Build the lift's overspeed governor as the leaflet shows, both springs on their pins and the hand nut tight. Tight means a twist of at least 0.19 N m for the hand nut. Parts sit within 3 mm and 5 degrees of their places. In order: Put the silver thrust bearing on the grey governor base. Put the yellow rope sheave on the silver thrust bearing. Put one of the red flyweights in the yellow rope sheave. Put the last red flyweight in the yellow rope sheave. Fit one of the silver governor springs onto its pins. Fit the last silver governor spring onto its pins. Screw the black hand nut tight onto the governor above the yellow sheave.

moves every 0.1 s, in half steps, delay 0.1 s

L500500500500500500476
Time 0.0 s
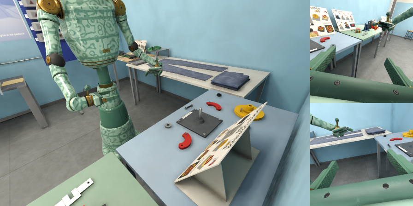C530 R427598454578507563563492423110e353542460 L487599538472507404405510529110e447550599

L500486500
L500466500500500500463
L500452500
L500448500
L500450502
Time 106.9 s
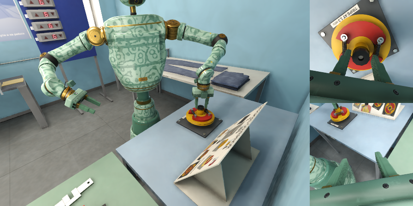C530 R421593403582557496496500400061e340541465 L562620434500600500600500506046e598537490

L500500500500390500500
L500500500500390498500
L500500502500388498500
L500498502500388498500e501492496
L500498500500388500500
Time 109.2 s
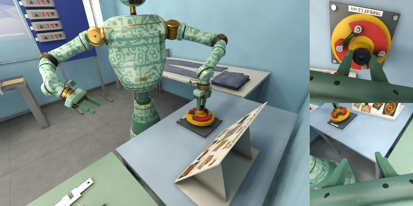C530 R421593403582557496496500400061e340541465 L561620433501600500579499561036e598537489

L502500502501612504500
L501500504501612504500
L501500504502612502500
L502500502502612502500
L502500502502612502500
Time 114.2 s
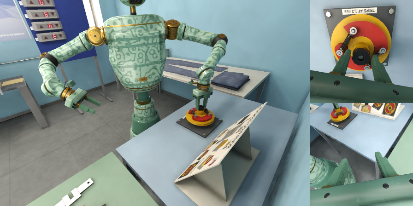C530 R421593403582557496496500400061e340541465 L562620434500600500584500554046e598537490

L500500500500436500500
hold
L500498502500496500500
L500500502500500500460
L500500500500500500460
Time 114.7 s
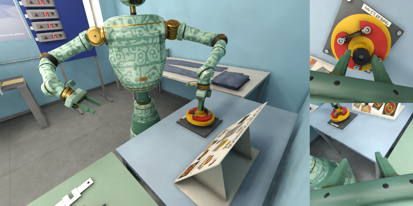C530 R421593403582557496496500400061e340541465 L562620434500600500550500587046e598537490

L502500502500502500463
hold
hold
hold
L502500502500542500500
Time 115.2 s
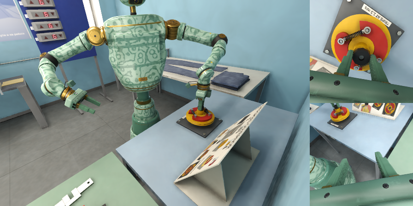C530 R421593403582557496496500400061e340541465 L561620434500600500551500586036e598537490

L502500502500584500500
L502500502500602500500
L502500502500604502500
L502500502500606502500e500496498
L502500502500606502500
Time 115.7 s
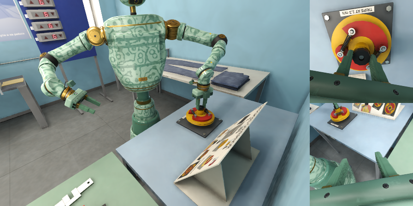C530 R421593403582557496496500400061e340541465 L561620434500600500596500528036e598537490

L502500502500606502500
L502500502500606502500
L502500502502606502500
L502500502502606502500
L502500502501606504500
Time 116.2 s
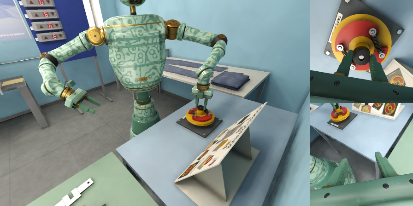C530 R421593403582557496496500400061e340541465 L561620434501600500579499438036e598537489

L502500502501602504500
L502500502502582502500
L502500502502562500500
L502500502502550500500
L502500502502548500500e499496496
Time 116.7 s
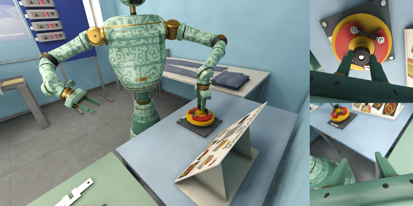C530 R421593403582557496496500400061e340541465 L561620434500600499521499402036e598538490

L502500502502548500500
L502500502502548500500
L502500502502548500500
L502500502502548500500
L502500502502548500500
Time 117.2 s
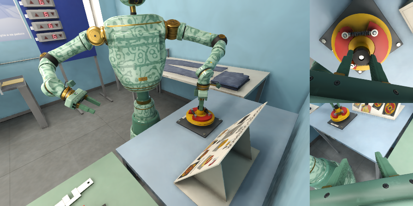C530 R421593403582557496496500400061e340541465 L561620434500600499478500403036e598538490

L502500500502546500500
L502500500502546500500
L502500500502548500500
L502500500502548500500
L502500500502548500500
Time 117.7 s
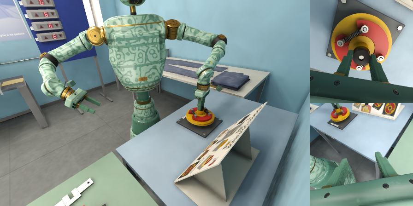C530 R421593403582557496496500400061e340541465 L561621434500600500436500423036e598538490

L502500500500548500500
L502500500500546500500
L502500500500536500500
L500500502500492500500
hold
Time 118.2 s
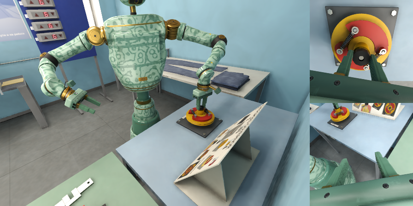C530 R421593403582557496496500400061e340541465 L561621433499600500414500450036e598538490

hold
hold
hold
L500500502500496500524
hold
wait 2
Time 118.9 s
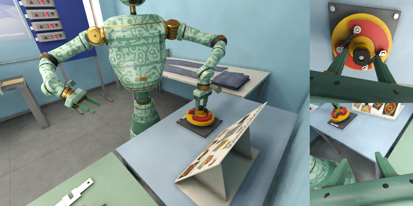C530 R421593403582557496496500400061e340541465 L561621434499600500418500442058e598538490

L500492500
L500472500
L500450498500500500504
L503440494
L506436489500500500508
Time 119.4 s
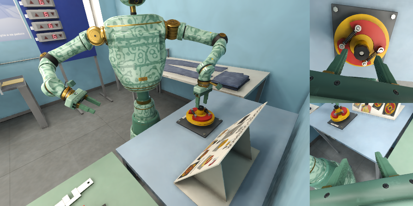C530 R421593403582557496496500400061e340541465 L562615434500600500419500442060e599536491

L509434485
L511432484
L511430482
L511430482
L511440486
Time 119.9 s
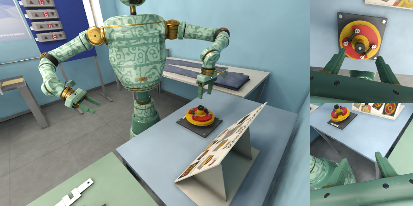C530 R421593403582557496496500400061e340541465 L564598430500600500419500442068e600529491

L508454489502500500505
L505476495
L500492498500500500497
hold
hold
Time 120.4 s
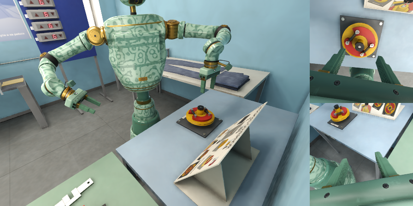C530 R421593403582557496496500400061e340541465 L566588428500600500419500442070e601525491

hold
hold
hold
hold
hold
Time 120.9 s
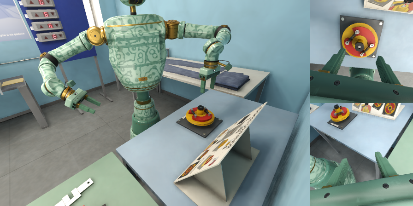C530 R421593403582557496496500400061e340541465 L566588428500600500419500442070e601525491

hold
hold
hold
hold
hold
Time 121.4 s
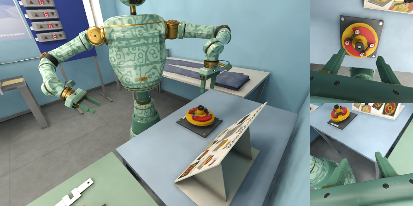C530 R421593403582557496496500400061e340541465 L566588428500600500419500442070e601525491

done
